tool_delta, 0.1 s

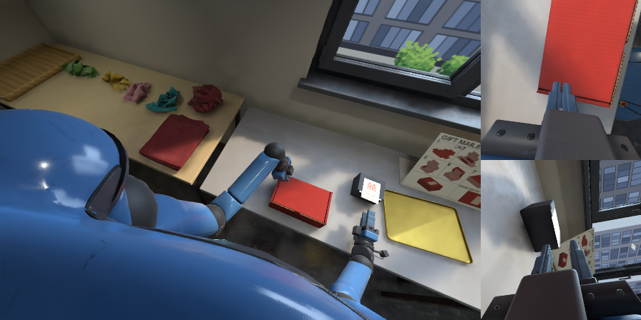R 574 823 228, 46 0 89, 0 -100 0, 30. L 209 751 377, 38 92 1, -41 18 -90, 3. Base. Camera 1669, 0 85 53, 100 0 0

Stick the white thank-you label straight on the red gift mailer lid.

R500493500 L498501507500500500503 B500500500
